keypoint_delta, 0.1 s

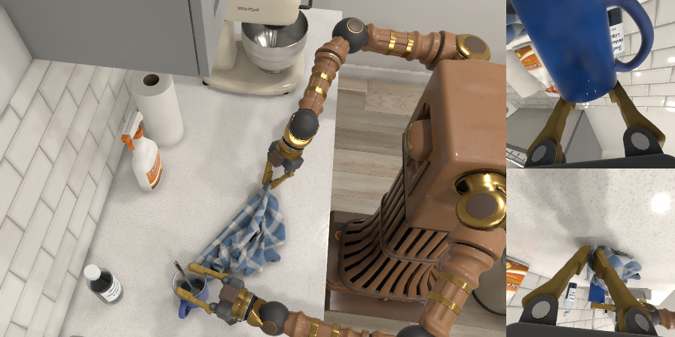R 50 1071 595, -37 88 -29, 61 0 -79, 2. L -141 1010 306, -92 1 40, -40 -1 -92, 44. Camera 1118, 0 86 51, 100 0 0

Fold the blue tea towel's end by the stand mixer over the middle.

R499504499502500496496500503 L499506500499504495502504504
